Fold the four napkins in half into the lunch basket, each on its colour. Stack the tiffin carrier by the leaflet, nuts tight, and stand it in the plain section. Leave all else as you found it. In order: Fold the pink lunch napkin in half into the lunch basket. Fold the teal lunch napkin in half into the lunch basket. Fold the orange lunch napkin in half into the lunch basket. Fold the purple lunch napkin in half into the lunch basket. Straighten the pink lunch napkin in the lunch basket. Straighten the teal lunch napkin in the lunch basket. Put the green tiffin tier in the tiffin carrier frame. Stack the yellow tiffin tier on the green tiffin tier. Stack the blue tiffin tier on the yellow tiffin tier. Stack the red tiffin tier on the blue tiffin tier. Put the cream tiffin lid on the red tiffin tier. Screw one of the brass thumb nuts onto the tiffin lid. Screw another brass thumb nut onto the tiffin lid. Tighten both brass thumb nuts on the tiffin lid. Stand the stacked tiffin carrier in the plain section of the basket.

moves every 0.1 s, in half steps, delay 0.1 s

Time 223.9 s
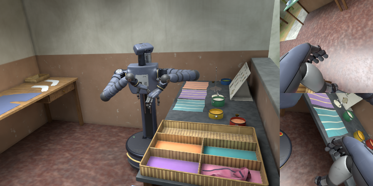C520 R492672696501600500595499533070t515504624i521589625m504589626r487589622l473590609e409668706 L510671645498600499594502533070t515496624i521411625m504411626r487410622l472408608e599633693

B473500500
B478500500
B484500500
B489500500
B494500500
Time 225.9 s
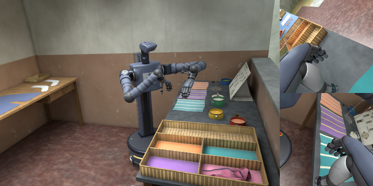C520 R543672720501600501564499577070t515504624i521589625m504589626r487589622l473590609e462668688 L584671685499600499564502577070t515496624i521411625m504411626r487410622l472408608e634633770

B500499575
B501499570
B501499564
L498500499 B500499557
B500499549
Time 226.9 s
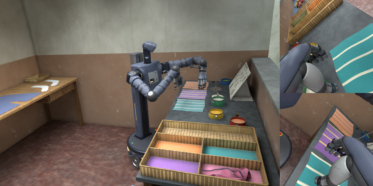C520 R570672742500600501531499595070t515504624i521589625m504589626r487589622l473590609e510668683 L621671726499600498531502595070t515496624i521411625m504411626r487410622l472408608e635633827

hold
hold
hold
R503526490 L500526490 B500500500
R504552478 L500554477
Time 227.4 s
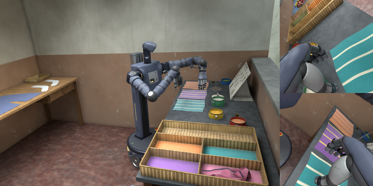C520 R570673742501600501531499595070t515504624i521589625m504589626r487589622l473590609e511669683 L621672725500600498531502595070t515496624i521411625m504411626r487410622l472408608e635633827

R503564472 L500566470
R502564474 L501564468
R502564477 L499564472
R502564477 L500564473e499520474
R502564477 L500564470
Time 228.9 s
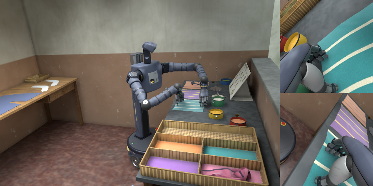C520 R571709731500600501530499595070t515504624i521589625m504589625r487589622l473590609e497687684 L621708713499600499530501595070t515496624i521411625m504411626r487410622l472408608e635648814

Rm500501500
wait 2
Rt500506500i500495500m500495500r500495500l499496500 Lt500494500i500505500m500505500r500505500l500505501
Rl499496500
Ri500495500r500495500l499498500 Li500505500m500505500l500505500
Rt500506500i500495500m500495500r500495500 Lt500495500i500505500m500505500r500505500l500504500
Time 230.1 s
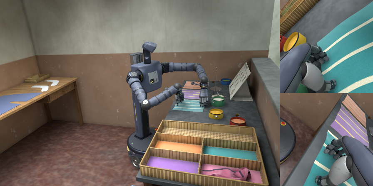C520 R571709732501600501530499595061t514506624i521580625m504585625r487579622l473585610e496687684 L621708713499600499530502595049t515486624i521422625m504422626r487421622l473420609e635649814

Rt501501500i500495500m500495500r500495500 L500500500t500496500i500505500m500505500r500505500
Ri500495500m500495500r500495500 Lt500496500i500505500m500505500r500505500l500505500
Ri500495500m500495500r500495500 Lt500496500i500505500m500505500r500505500l500505500
Ri500495500m500495500r500495500 Lt500496500i500505500m500505500r500505500l500505500
Ri500494500m500495500r500495500 Lt500496500i500505500m500505500r500506500l500505500
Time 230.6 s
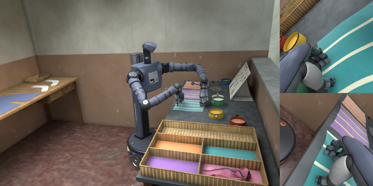C520 R571709732501600501530498595056t514507624i521576626m504580626r487571622l472590609e496687684 L621708713499600499530502595035t515480624i521430625m504430625r488429622l472427609e635649814

Rm500495500r500495500 Lt500496500i500505500m500505500r500506500l500505500
Ri500499500m500495500r500495500 Lt500496500i500506500m500505500r500506500l500505500
Rm500495500r500495500 Lt500496500i500506500m500505500r500506500l500505500
Rm500495500r500495500 Lt500495500i500506500m500505500r500506500l500505500
Rm500494500r500495500 Lt500495500i500506500m500505500r500506500l500505500
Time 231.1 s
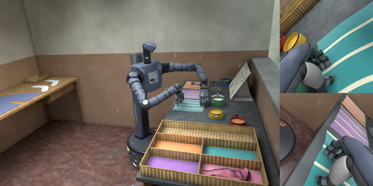C520 R571709732501600502530498595052t515507624i521576626m504572626r487563622l472590609e496687684 L621708713499600499530502595021t515474624i521438626m504438625r488438622l472435609e635649814

Rm500494500r500495500 Lt500495500i500506500m500505500r500506500l500505500
Rm500494500r500495500 Lt499495500i500506500m500505500r500506500l500506500
Rm500494500r500495500 Lt499495500i500506500m500505500r500506500l500506500
Rm500494499r500495500 Lt500495500i500506499m500505500r500506500l501506500
Rt500505500i500498499m500498499r500505500 Lt500495500i500507498m500505500r500506500l501506500
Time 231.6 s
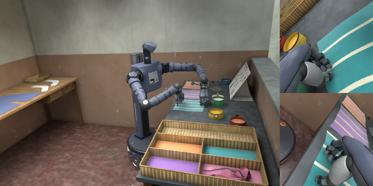C520 R571709732501600502530498595048t515507624i521576626m504565626r488556622l472590609e496687684 L621708713499600499530502595005t515467624i521447626m504446625r487447622l472443609e635649814

Rt500510500i500495499m501497499r500509500l501500500 Lt500495500m500505500l500506500
Rt501515500i500493499m501498499 Lt500495500m500505500
Rt501515499i500493499m500498499 Lt500494500
Rt501514499i500494499m500497499r500500499 Lt500493500
Rt501514499i500496500m500497500r500498500 Lt500492499
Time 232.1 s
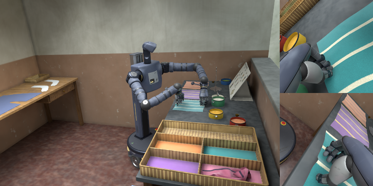C520 R571709731500600501530499595039t515512624i521570625m504561625r488563622l472591609e496687684 L621708713499600499530501595000t515462625i522451625m504453626r487453622l472451609e635649814

Ri500497500m500497500r500497500 Li499500500
Rt501512499i500497500m500497500r500497500 Lt501491497i499503499m500502499
R500506503t501512499i500497500m500497500r500497500 Lt501487495i499506498m501503498
Ri500497500m500497500r500497500 L500498500t501490496i499505498m500501498r500498500l500498500
Rt501512499i500497500m500497500r500497500 L502494501t500506500i500490502m499487502r498485502l496488503
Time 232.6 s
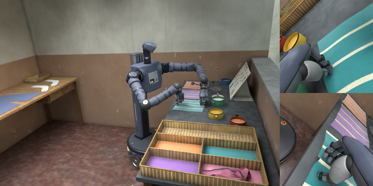C520 R571709731500600500530500595028t515518624i521564624m504557624r488559622l472590609e496687684 L621708713499600499530501595000t515458625i521449626m504453626r487453622l472451609e635649814

Rt501512498i500497499m500497499r500497500 L502490501t500527501i501471502m499468502r499467502l496471503
Rt501513498m500497500r500497500 Lt501534500i502464501m500461500r500466500l500465499
Ri500498500 L500498500t501531499i500472499m501471498r501473498l504474497
Ri500498500m500498500r500498500 Lt500517498i499484497r501486498l504486497
Rt500509499i500498500m500498500r500498500 Lr501493499l503494498
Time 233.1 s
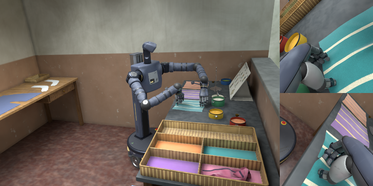C520 R571709731500600500530500595018t515524624i521561624m504552624r488555622l472590609e496687684 L621707713499600499530502595058t515489625i522417627m503415626r487417623l470416611e635648814

Ri500498500m500498500 Ll501496499
Rt500509499i500498500m500498500r500498500
Rt501510498i500498500m500498500r500498500
Ri500497500m500497500r500497500
Rt501509498
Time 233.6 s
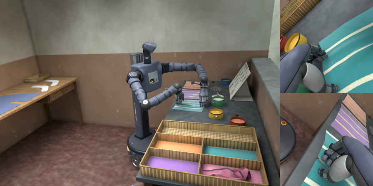C520 R571709731500600500530500595012t515527624i521558624m504550624r488552622l472590609e496687684 L621707713499600499530501595070t515496624i521411625m504411626r488410622l473410609e635648814

Rm500497499
Rt500507499i500498499r500498500
Rt500506499m500498499
Ri500498500
Rt500506499m500498500r500499500
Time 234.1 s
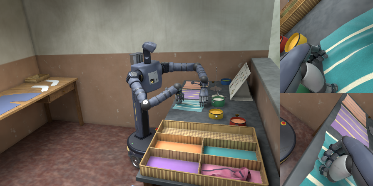C520 R571709731500600501530499595004t516532623i521555623m504547624r488549622l472590609e496687684 L621707713499600499530501595070t515496624i521411625m504411626r488410622l473409609e635648814

Ri500498500
Rt500507499m500497500r500498500 L500502500
Ri500498499m501497499 L500506500e500496500
Rt500508498 L500508500e500496500
Ri500498500 L502508501
Rm500497499 L502506501
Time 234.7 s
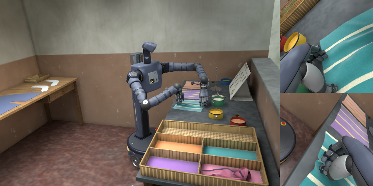C520 R571709731500600501530499595001t516533623i521553623m504546625r488547622l472590609e496687684 L621708713499600499530501595070t515496624i521411625m504411626r488410622l473409609e635648814

hold
hold
Ri500498499
hold
hold
L501502498
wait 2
Lt500497500i500502500m500502500r500501500l500501500
Lt500493500i500505500m500505500r500504500l500505500
Li500505500l500504500
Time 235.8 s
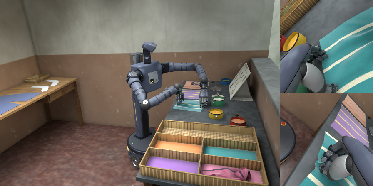C520 R571709732500600501530499595000t517534623i521552624m504546625r488547622l472590609e496687684 L621709713499600499530502595070t515496624i521411625m504411625r488410622l473410609e635648814

Lt500494500i500505500m500505500r500504500l499501499
Lt500494500i500505500m500505500r500504500l499498499
Li500505500m500505500r500505500l499497498
Lt500495500i500505500m500505500r500505500l499492498
Lt500495500i500505500m500505500r500505500
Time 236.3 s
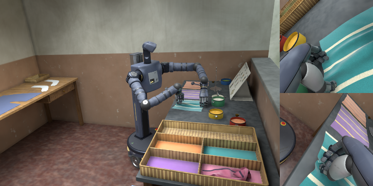C520 R571709732501600501530499595000t517534623i521552624m504546625r488547622l472590609e496687684 L621709713499600499530502595055t515489624i521419625m504417626r488417622l473418611e635648814

Li500505500m500505500r500505500
Lt500495500i500505500m500506500r500505500
Li500505500m500506500r500506500
Lt500496500i500505500m500506500r500506500
Lt500496500i500505500m500506499r500506499
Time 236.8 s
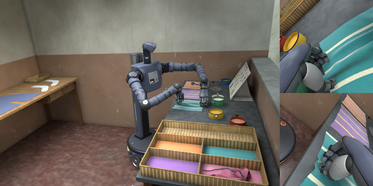C520 R571709732501600501530499595000t517534623i521552624m504546625r488547622l472590609e496687684 L621708713499600499530502595044t515484624i521427625m504424626r488425622l472410609e635648814

Lt500496500i500505500m500506499r500506500
Lt500496500i500505500m500506500r500506500
Lt500496500i500505500m500505500r500505500
Lt500495500i500505500m500505500r500506500
Lt500495500i500505500m500505500r500505500
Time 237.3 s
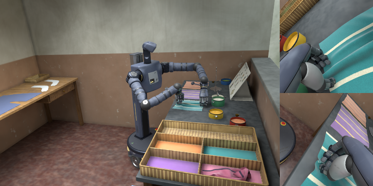C520 R571709732501600501530499595000t517534623i521552624m504546625r488547622l472590609e496687684 L621708713500600499530501595034t515482624i521435625m504432625r488434622l472410609e635648814

Lt500499500i500505500m500505500r500505500
Li500505500m500505500r500506500
Li500506500m500505500r500506500
Li500506500m500505500r500506500
Li500506500m500505500r500506500
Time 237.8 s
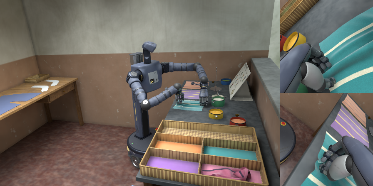C520 R571709732501600501530499595000t517534623i521552624m504546625r488547622l472590609e496687684 L621708713500600499530501595026t515482625i521442626m504440625r488443622l472410609e635648814

Li500506500m500505500r500506500
Li500507499m500505500r500506500
Li500507498m500505500r500505499
Lm500505500
Lm500506500
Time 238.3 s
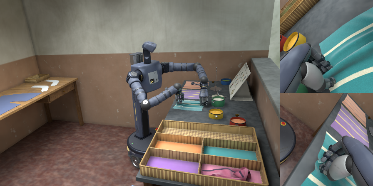C520 R571709732501600501530499595000t517534623i521552624m504546625r488547622l472590609e496687684 L621708713499600499530501595017t515482625i521451625m504447626r488451622l472410609e635648814

Lt500494499i500499500m500501499
Lt501489499i500501500m500501499
Lt501486498i500502499m500502498
Lt501488498i500502499
Rt499507498 Lt501490498m500504499
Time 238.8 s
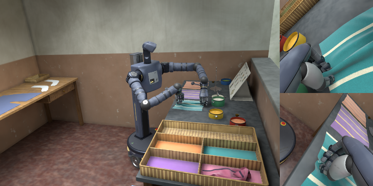C520 R571709732500600501530499595000t517534623i521552624m504546625r488547622l472590609e496687684 L621709713500600499530501595005t515473624i521457623m504451625r488453621l472410609e635648814

Rt499510497i500497499 Lt501490497i499504498m500503499
Rm500497498 Lt501490497
Lt501489497m500502499
hold
hold
Ri499496499m501497499
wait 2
R501504498 L501500498
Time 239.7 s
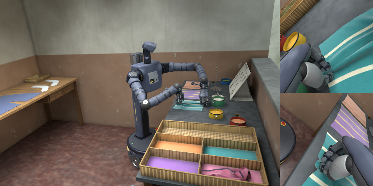C520 R571709732500600501530499595000t517535623i520552624m504546625r488547622l472590609e496687684 L621709713499600499530502595000t515470623i520456623m504454624r488453621l472410609e635648814

R501498498t499509497 L501494498
R500490497 L500486500
R500484497 L498482499
R498480499 L498480499
R500480500 L498480499
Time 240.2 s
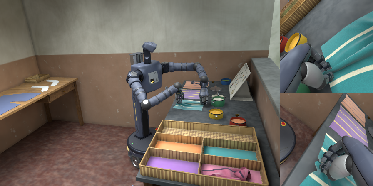C520 R571706731500600501530499595000t517536623i520552624m505546625r488547622l472590609e497686684 L621706713499600499530501595000t516469623i520456623m504455624r488453621l472410609e635647814

R502480501 L500480500
R502482501 L501482498
R500482500 L501482498
R500482500 L500482500
R500482500 L499482502
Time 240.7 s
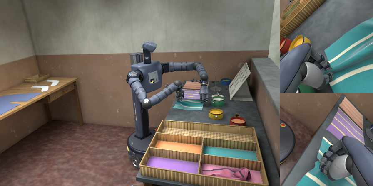C520 R571701731500600501530499595000t517536623i520552624m505546625r488547622l472590609e498684683 L621701713499600499530502595000t516469623i520456623m504455624r488453621l472410609e635645814

Lm501501500
R500496500 L500496500
hold
hold
hold
R500482500 L497482500498500493500
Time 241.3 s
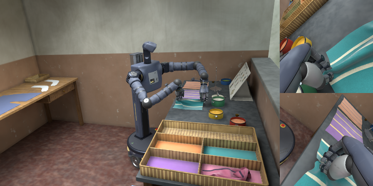C520 R571699731500600501530499595000t517536623i520552624m505546625r488547622l472590609e499683683 L621699713499600499530501595000t515469623i520456623m505455624r488453621l472410609e635644815

R500466500 L497466500497500488500
R497458500 L497456500495500486500e500468507
R497458500 L497458500495500486500
R500458500 L498458499495500486500
R502458501 L497458500495500486500
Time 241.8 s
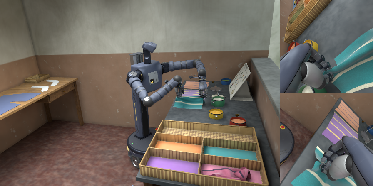C520 R571690731500600501530499595000t517536623i520552624m505546625r488547622l472590609e501679682 L621690713510599495530502595000t515469623i520456623m505455624r488453621l472410609e635639816

R500458503 L499458502495500486500
R502458501 L497458500498500486500
R500460500 L497458500496500485500
R500460500 L497458500495502486500
R499458502 L499460502495500486500
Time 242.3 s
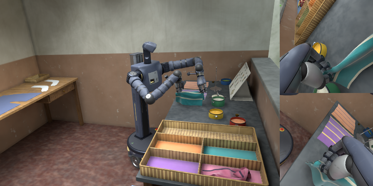C520 R571679731500600501530499595000t517536623i520552624m505546625r488547622l472590609e505673681 L621678713523597491530502595000t516469623i520456623m505455624r488453621l472410609e634633817

R499458502 L500458500495500486500e496472502
R500460500 L497460500497500488500
R500460500 L496460499497500488500
R500458503 L496460499496500485500
R502460501 L498462499495500486500
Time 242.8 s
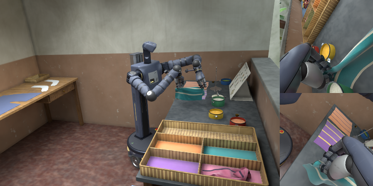C520 R571668732500600501530499595000t517536623i520552624m505546625r488547622l472590609e509666681 L621667712535593487531502595000t516469623i520456623m505455624r488453621l472410609e633627818

R500476500 L498476499497500490500
R500492500 L500492500500500497500
L500500500
hold
hold
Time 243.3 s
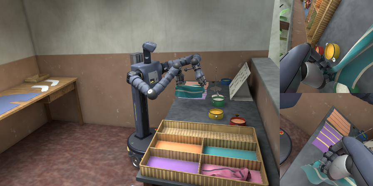C520 R571664732500600501530499595000t517536623i520552624m505546625r488547622l472590609e511663681 L621663712540591486531501595000t516469623i520456623m505455624r488453621l472410609e633625818

hold
hold
hold
hold
hold
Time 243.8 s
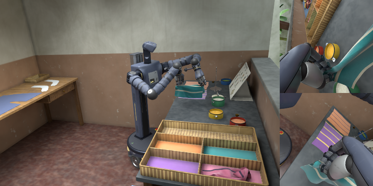C520 R571664732500600501530499595000t517536623i520552624m505546625r488547622l472590609e511663681 L621663712540591486531501595000t516469623i520456623m505455624r488453621l472410609e633625818

hold
hold
R498496499 L500498500
R496482499 L502484501
R493470500 L503470500
R493476502 L502476501
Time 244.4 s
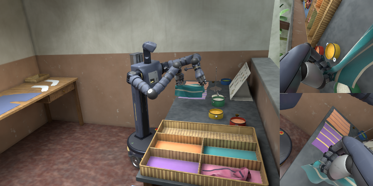C520 R571661732500600501530499595000t517536623i520552624m505546625r488547622l472590609e511662680 L621661712540591486531501595000t516469623i520456623m505455624r488453621l472410609e633624818

L500490500
hold
hold
R500500500
B500500498
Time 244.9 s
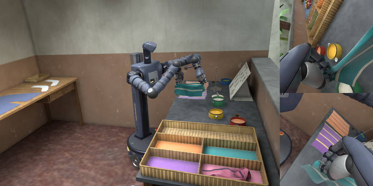C520 R570659732500600501530499595000t517536623i520552624m505546625r488547622l472590609e511660680 L621659712540591486531501595000t516469623i520456623m505455624r488453621l472410609e632623818

B500500491
B500500480
B500500468
R497500498 L498500496 B500500459
L497500498 B500500450
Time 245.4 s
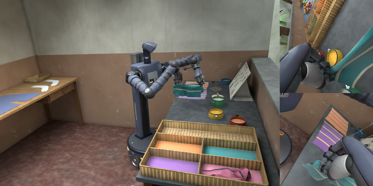C520 R565659727500600501536499593000t517536623i520552624m505546625r488547622l472590609e505660680 L615659704539591483537502593000t516469623i520456623m505455624r488453621l472410609e633623811

R498500499500502500500 L498500499 B500500442
L498500499 B500500435
B500500429
R497500500 B500500425
B500500422
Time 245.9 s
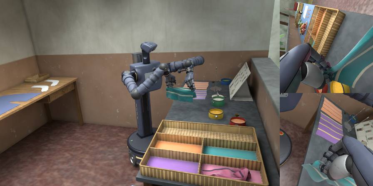C520 R546659713500600501558499582000t517536623i520552624m505546625r488547622l472590609e478660682 L589659679534591475558501582000t516469623i520455623m505455624r488453621l472410609e632623780

R497498500 B500500420
B500500419
B500500420
B500500422
B500500426
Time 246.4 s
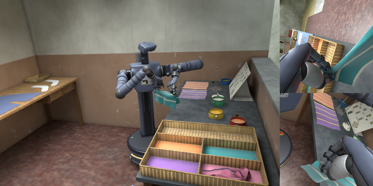C520 R518659703501600501579499561000t517536623i520552624m505546625r488547622l472590609e444660693 L549659658525591466579501561000t516469623i520455624m505455624r488453621l472410609e620623742

B500500432
B500500439
R502500501 B500500446
B500500455
B500500464
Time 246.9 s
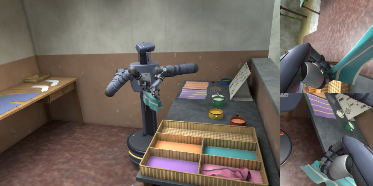C520 R495659702501600501591499541000t517536623i520552624m505546625r488547622l472590609e419660710 L515659651516591461591501541000t516469623i520455624m505455624r488453621l472410609e602623714

L503500500 B500500474
B500500485
R504500501 L504500501
B504500500
B510500501
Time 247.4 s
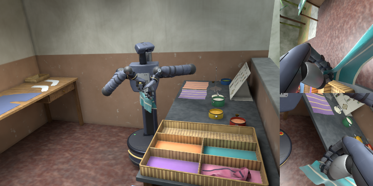C520 R489659702501600501594499535000t517536623i520552624m505546625r488547622l472590609e412660717 L505659650514591460594501535000t516469623i520455624m505455624r488453621l472410609e595623706

B516500500
B521500500
B527500500
B533500501
B539500500
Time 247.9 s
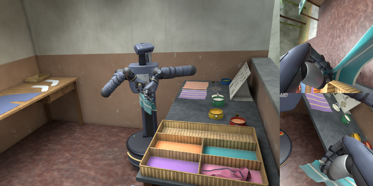C520 R487659691501600500594499535000t517536623i520552624m505546625r488547622l472590609e411660708 L503659639513591460594501535000t516469623i520455624m505455624r488453621l472410609e593623697

B544500500
B549500500
B553500500
B557500500
B561500500
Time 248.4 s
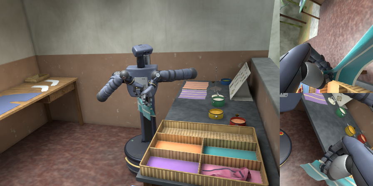C520 R483659666501600500594499535000t517536623i520552624m505546625r488547622l472590609e406660684 L499659614513591460594501535000t516469623i520455624m505455624r488453621l472410609e589623673

B564500500
B567500500
B570500500
B572500499
B573500499
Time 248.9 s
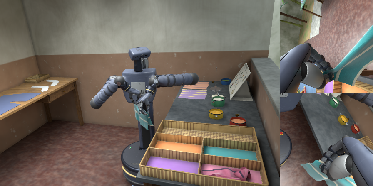C520 R477659631501600500594499535000t517536623i520552624m505546625r488547622l472590609e400660649 L493659579513591460594501535000t516469623i520455624m505455624r488453621l472410609e583623638

B573500500
B574500500
B574500500
B574500500
B573500500
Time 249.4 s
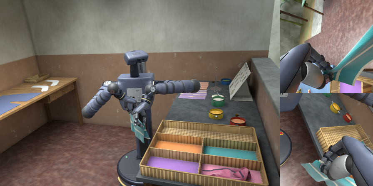C520 R470659591501600501594499534000t517536623i520552624m505546625r488547622l472590609e393660610 L485659539513591460594501534000t516469623i520455624m505455624r488453621l472410609e576623599

B571500499
B569500499
B567500500
B564500500
B560500500
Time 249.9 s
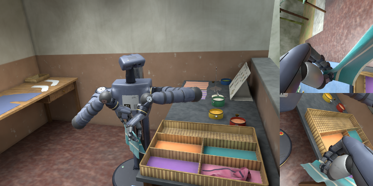C520 R463659554501600501594499534000t517536623i520552624m505546625r488547622l472590609e387660573 L479659502513591460594501534000t516469623i520455624m505455624r488453621l472410609e569623562

B556500500
B552500500
B548500500
B543500500
B538500500
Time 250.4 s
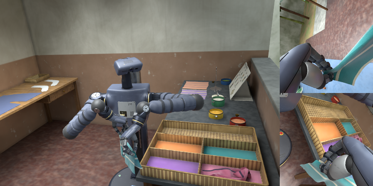C520 R458659526501600501594499534000t517536623i520552624m505546625r488547622l472590609e381660544 L474659474513591460594501534000t516469623i520455624m505455624r488453621l472410609e564623532

B532500499
B526500500
B520500500
B515500500
B509500500
